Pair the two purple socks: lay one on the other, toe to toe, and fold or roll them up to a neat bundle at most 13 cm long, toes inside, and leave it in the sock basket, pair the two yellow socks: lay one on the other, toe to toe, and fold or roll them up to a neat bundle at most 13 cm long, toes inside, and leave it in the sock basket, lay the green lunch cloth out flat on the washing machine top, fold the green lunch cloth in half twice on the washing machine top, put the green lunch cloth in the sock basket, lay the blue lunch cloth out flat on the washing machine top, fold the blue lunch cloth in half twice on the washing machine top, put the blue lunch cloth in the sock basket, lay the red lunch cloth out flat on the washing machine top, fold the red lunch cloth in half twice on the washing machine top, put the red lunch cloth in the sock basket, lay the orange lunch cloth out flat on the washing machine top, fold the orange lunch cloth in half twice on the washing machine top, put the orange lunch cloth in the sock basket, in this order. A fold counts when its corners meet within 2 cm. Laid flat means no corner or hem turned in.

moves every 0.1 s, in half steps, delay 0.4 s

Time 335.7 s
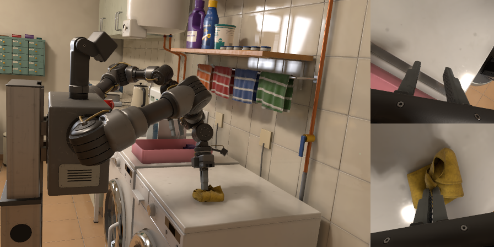C511 R530624581511594468528466410004e509531550 L500590660525593472425500434040e423528697

R492504508508502502500
R496504506506500502505
R498502502
R500500496500500502511
R500498494
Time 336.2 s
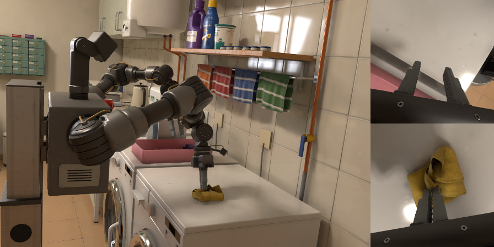C511 R528625583510595472528470409004e511531548 L500590660525593472425500434040e423528697

R502498492500500500507
R502498492
R502496494
R502496500502500500500
R500496506506500502500
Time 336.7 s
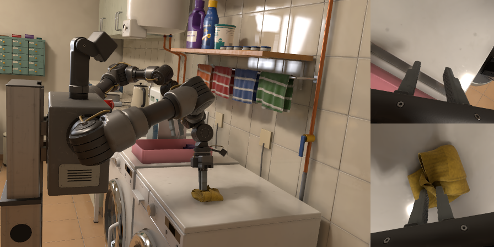C511 R528625583509596473528472408021e512531546 L500590660525593472425500434040e423528697

R498494512510500504500
R498492516512500504500
R500494520514500504500
R498494522514500506500
R498494524514500506500
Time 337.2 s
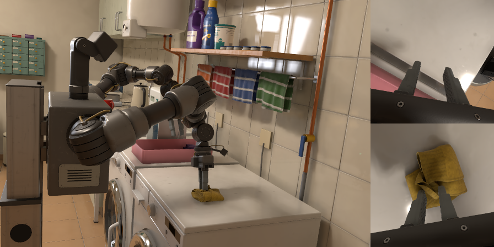C511 R528624583508597476528475408022e513530544 L500590660525593472425500434040e423528697

R498492522514500504500
R498494522512500504500
R498494522510500502500
R500496524510500500500
R500494524510500500500
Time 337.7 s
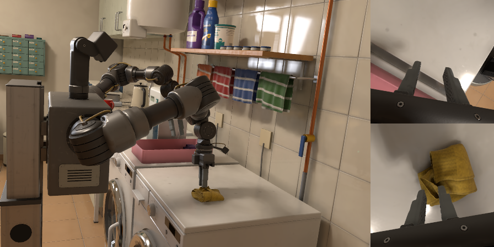C511 R528623588504599488529487405022e516529540 L500590660525593472425500434040e423528697

R500496524510500500500
R500494522510500498500
R502494516
R504490510506500496500
R506486504504498496500
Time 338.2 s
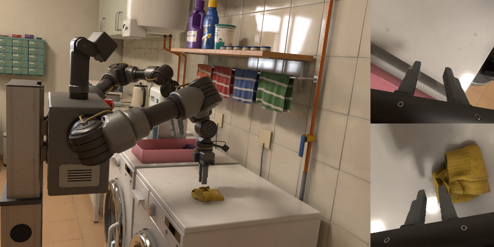C511 R528621594503600496529496405022e517530539 L500590660525593472425500434040e423528697

R508478496502498496500
R512470488502498494500
R514462484502498494500
R516458480502498494500e496462472
R516456476502498494500
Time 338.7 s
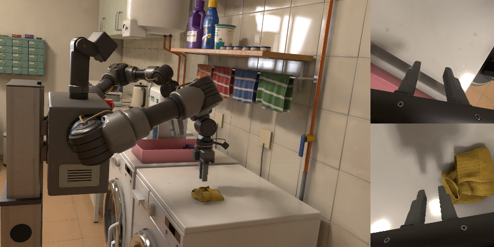C511 R529619597506600502530500405022e517528537 L500591660525593472425500434040e423528697

R516456476502498494500
R512460480502498496500
R510472484500498498500
R508482490500498498500
R504490494
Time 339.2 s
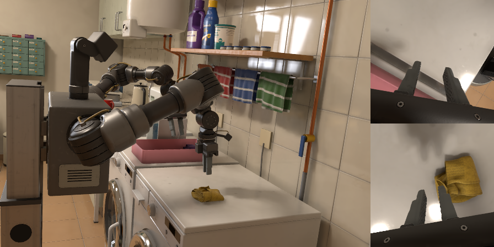C511 R532610593511599503531500405022e517521532 L500591660525593472425500434040e423528697

R500496498
hold
hold
R502500498500502500503
R504498494502502498500
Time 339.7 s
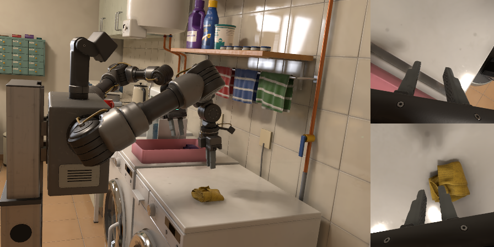C511 R535603590513599504533500406022e516517527 L500590660525593472425500434040e423528697

R506496486504504498500
R510494480506506496500
R514492474508510496500 L502500496498498500500
R516490470510512494500 L504502492498496502500
R518490464512512494500 L510506486496492504500
R520490460512514494503 L514508478492490506500
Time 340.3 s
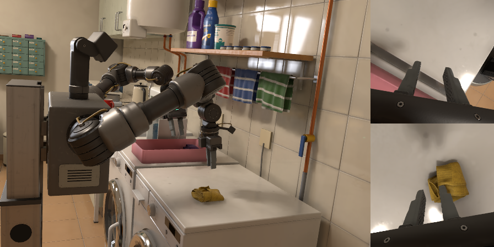C511 R535603588514599506531501405025e518516524 L500591660525593472425500434040e423528697

R524488454514516492500 L518510472490486506500
R526486452516516492500 L522512468488482508497
R528484448516518492500 L526514462488480508500
R530484444516520492500e505494422 L528516456486478510500
R530484440518520490500 L532520452484476512500
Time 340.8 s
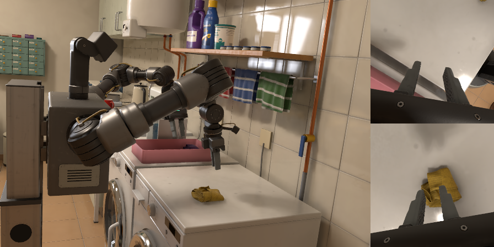C511 R540601579521597513521509403028e522515510 L502592657523592469429495430040e427529696

R530484440518520488500 L534520450482474512500
R532482440518520490500 L536522446480472512500
R534482438518522490503 L538522444480472512500
R533480436520522490500 L538524440480472512500
R531482436520522488500 L540524438480470514500e544528484
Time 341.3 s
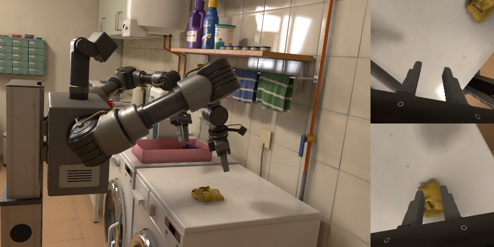C511 R547597565532592523506523403028e524515489 L509596646522590463445480419037e436533693

R532482438518522488500 L540526438480470514500e544528482
R532482438518522490500 L540526440480472514500e542530482
R532482440518520490500 L540526442480472512500
R530484442516518490500e481516432 L538526442480472512497
R528484444516518490500e480514438 L538526440480474512497
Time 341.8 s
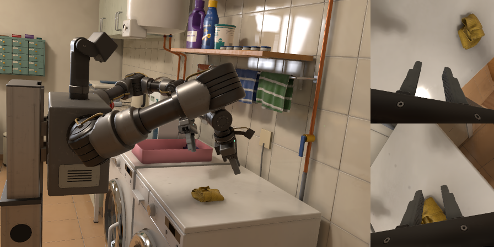C511 R555593551544585530492537408031e523517471 L518601633522586454467462414037e445539691

R526484446516518492503 L534526444482476512497
R524484452514518492500 L532526446484478510500
R524486454514516492500 L530526450484480510500
R522488460512514492500 L528526454486484508500
R518490464510512494500 L524524458488486508500
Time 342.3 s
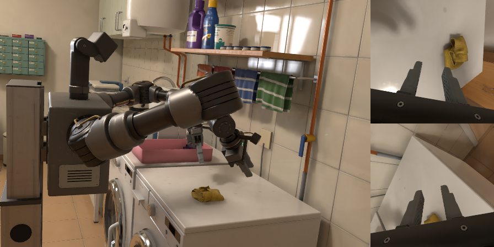C511 R563588535558574534480554418031e518522450 L529609616524579444496443418034e458549684

R514490470508510496500 L520524460490488508500
R510492476506508496500 L518528462490490508500
R508494484506506496500 L516530464490492508500
R506496490 L516532466490492506500
L514532468492492506500
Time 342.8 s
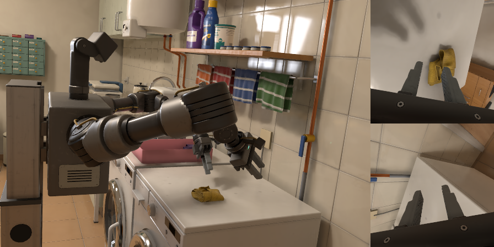C511 R568585524566567534473563427034e514527440 L536615604526575439513434426034e465558679

L514530468494494506500
L514522470496496504500
L512514472496496504500
L510508474
L510502472
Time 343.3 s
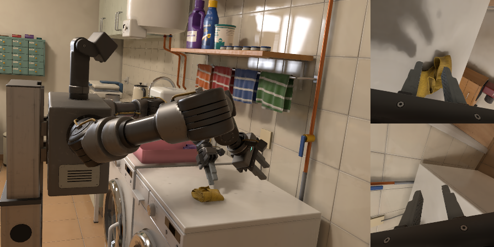C511 R570584521569564534472566430034e513529438 L540623595526571435523430432034e470566674

L510500472
L510500472
L510500476
L510500478
L508500484e510494486
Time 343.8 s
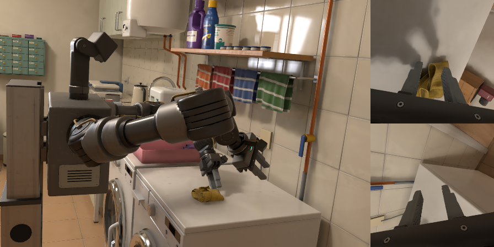C511 R570584521569564534472566430034e513529438 L543626589525571434526429434034e473568669

L504500488
hold
hold
hold
L500500500500500500492
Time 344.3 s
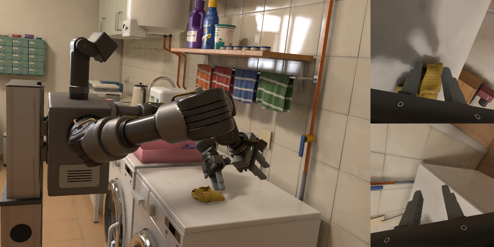C511 R570584521569564534472566430034e513529438 L545626582525571434526429434034e477568664

hold
hold
hold
L500500500500500500491
hold
hold
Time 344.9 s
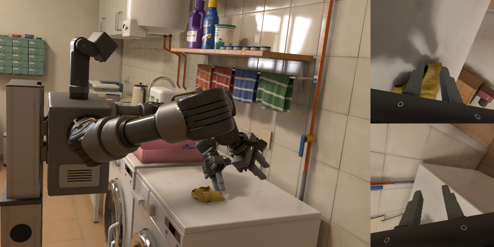C511 R570584521569564534472566430034e513529438 L545626582526571434526429434026e477568664

hold
L498500500500500498492
hold
L500498502500500500500
hold
L500500500500500500495
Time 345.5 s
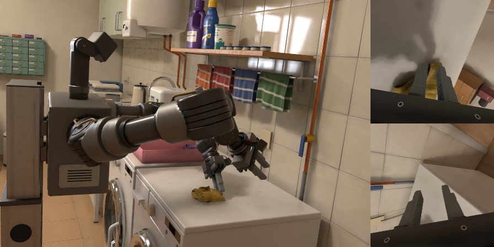C511 R570584521569564534472566430034e513529438 L546626582525571434526429434017e477568664

hold
hold
hold
hold
hold
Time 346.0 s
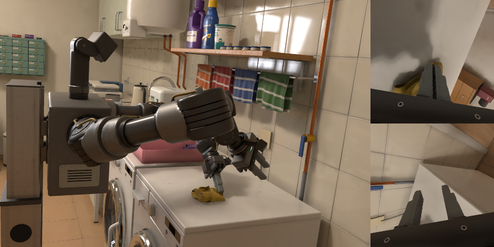C511 R570584521569564534472566430034e513529438 L545626582526571434526429434002e477568664

L500496500
L498490498
L498482496
L498474496
L496472496
L494478496
L492486496
L488492496
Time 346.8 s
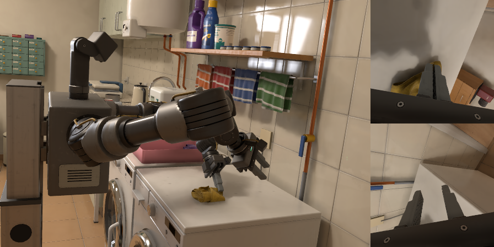C511 R570584521569564534472566430034e513529438 L545624581526571434526429434002e477566664

L484498498500496500500
L480500498500494500500
L478500500500494500500
L476500500500494500500
L478500500500494500500
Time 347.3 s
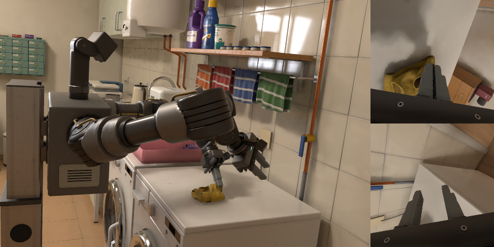C511 R570584521569564534472566430034e513529438 L543620580526571434526429434002e476565666

L482500502
L488500504500498502500
L492504502
L494506502
L496508502
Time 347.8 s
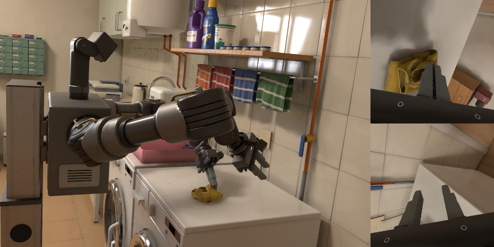C511 R570584521569564534472566430034e513529438 L538620580530571436529429436002e474566669

L498506502
hold
hold
hold
L498500500
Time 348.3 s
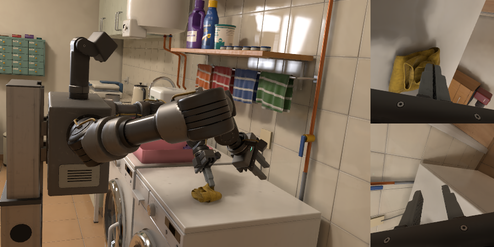C511 R570584521569564534472566430034e513529438 L536621581530571436530429436002e472566670

L496498502
L492498502
L492498502
L492498502
L494498502500500500510
L498496500500500500506
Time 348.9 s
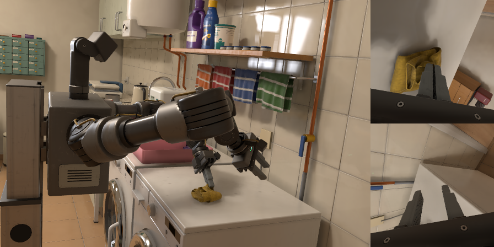C511 R570584521569564534472566430034e513529438 L535621581530571436530429436002e472567671

L500496498500500500510
L502496496
L502496496500500500511
L502496496
L500494498
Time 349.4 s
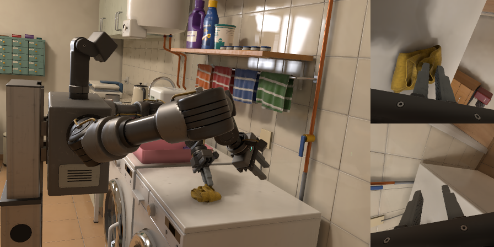C511 R570584521569564534472566430034e513529438 L534621582530571436530429436007e471566672

L498492504
L494490510
L492488520
L488486528
L488484530
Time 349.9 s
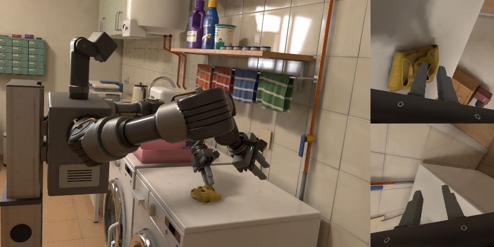C511 R570584521569564534472566430034e513529438 L535619581530571436530429436018e472565671

L488484530500500500503
L490484524
L492484518500500500509
L494484510502502498500
L496486506504506496506
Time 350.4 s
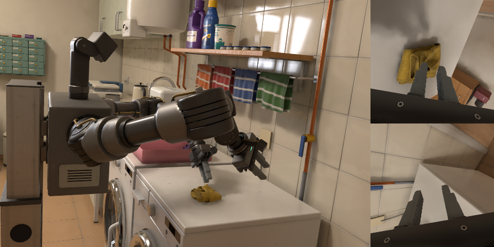C511 R570584521569564534472566430034e513529438 L532616587530571436530429436018e469564675

L496486504508510494500e500472498
Re498494502 L498486502512514494506
L496486502516520492500
L496484502518524488506
L494490502518526488500
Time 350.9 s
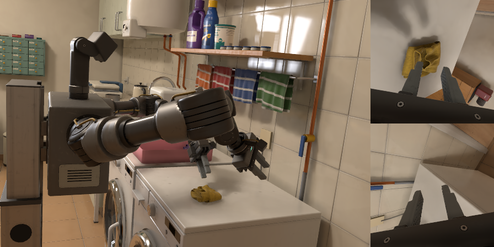C511 R570584521569564534472566430034e513529438 L531612590529572437526431433033e466560678

L496486502520528486506
L496486502522528486500
L496488502522528486507
L496490502520526488500
L496490504518524488506
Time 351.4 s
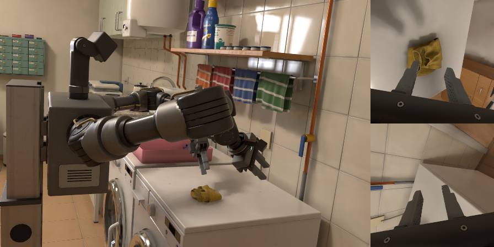C511 R570584521569564534472566430034e513528438 L530609591525578442507439421051e468552675

L498492502516522490500
L498494502514518492506
L500494502510514494500
L498496500508508496500
L498498500504504498500
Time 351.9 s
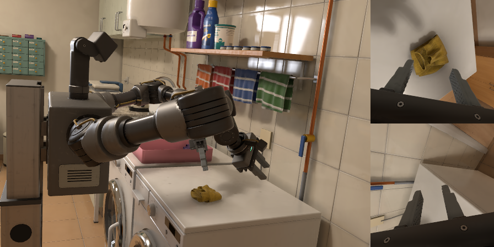C511 R570584521569564534472566430034e513528438 L529606592522585452480455413064e470542670

hold
L500500502
hold
hold
L500500498500502500504
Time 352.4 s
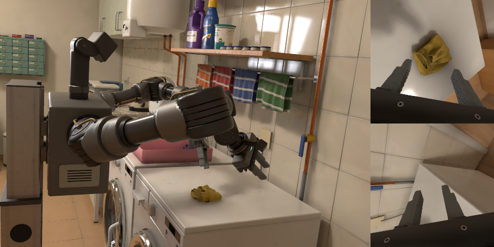C511 R570584521569564534472566430034e513528438 L529605592521587455472461412070e471539668

L500502498502504498507
L500504496504510498500
L500504492506514498504
L500504490508518498500
L500506488510520496504
L500508486512522496500
L500510484514526496503
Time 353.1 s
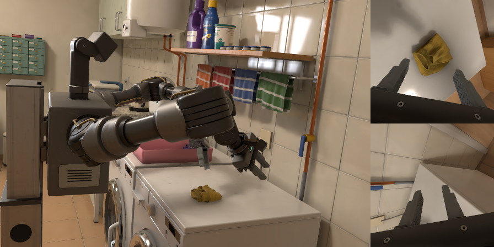C511 R570584521569564534472566430034e513528438 L529606591520587455468463413081e472539666

L502510484514528496500
L502512484514530494504
L502514484516530494500
L502514484516532496504
L502514484516532496500
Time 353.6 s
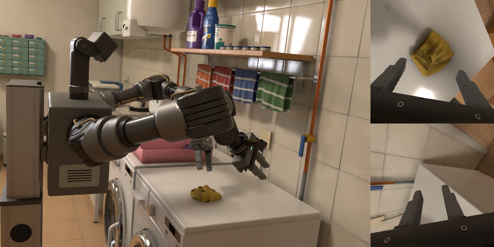C511 R570584521569564534472566430034e513528438 L529608588514591461450473418088e476535658

L502514482514532494503
L502514484514530494500
L502514484514530496504
L502514486514528496500
L502516486512526496504
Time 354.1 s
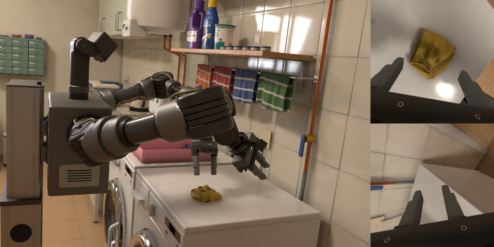C511 R570584521569564534472566430034e513528438 L529611584509595470428485432099e480532647

L502516488510522496500
L502516490510520496503
L500516494508516498500
L500516494506512498500
L500518496504508500500
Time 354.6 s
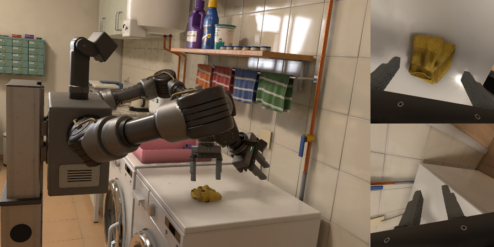C511 R570584521569564534472566430034e513528438 L530615580506598479413495451107e483530636

L500522496502506500500
L500526498500506500500
L500530496500506498500
L500532498502504498500
L500532498502504500500
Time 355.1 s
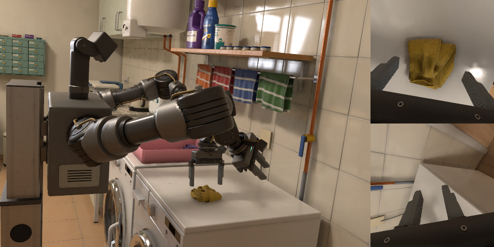C511 R570584521569564534472566430034e513528438 L530620578505599484408499461110e485532632

L500528498502504500500
L500524498
L500518500500502500500
L500512500
L500506500
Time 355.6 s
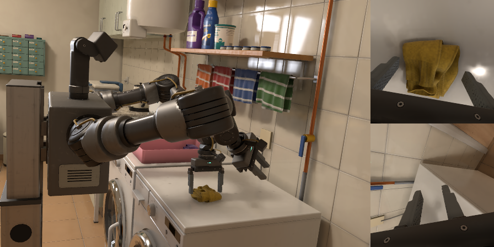C511 R570584521569564534472566430034e513528438 L530627577505599485406499465110e487536630

hold
hold
L500500500500500500497
hold
hold
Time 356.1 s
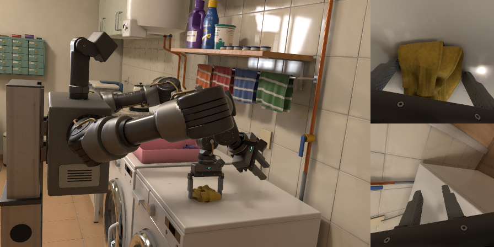C511 R570584521569564534472566430034e513528438 L530631577505599485406500467110e487538630

L500500500500500500497
hold
L500500500500500500497
hold
L500500500500500500497
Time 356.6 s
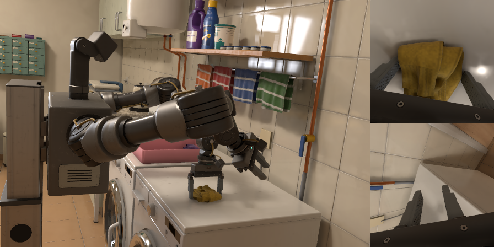C511 R570584521569564534472566430034e513528438 L531631577505599485406500467104e487538630

hold
L500500500500500500497
hold
L498500500500500500497
hold
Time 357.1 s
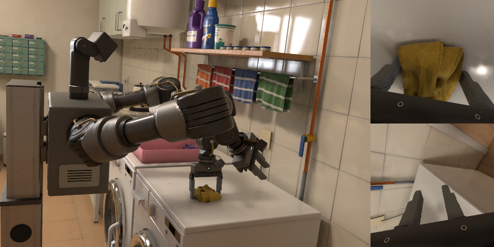C511 R570584521569564534472566430034e513528438 L531631577505599485406500467098e487538630

L500500502500500500497
L500500502
L500500500500500500497
hold
L500500500500500500497
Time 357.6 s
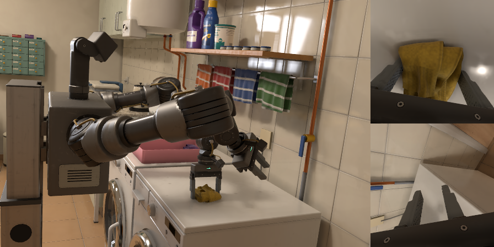C511 R570584521569564534472566430034e513528438 L530631577505599485406500467089e487538630

hold
L500500500500500500497
hold
L498500500500500500497
hold
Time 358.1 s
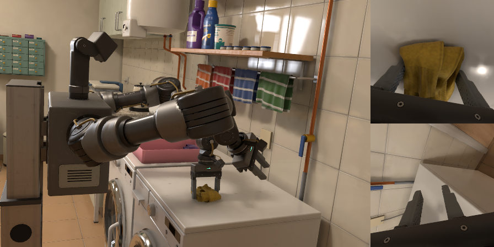C511 R570584521569564534472566430034e513528438 L531631577505599485406500467083e487538630

L500500500500500500496
hold
L500500500500500500497
hold
L500500500500500500497
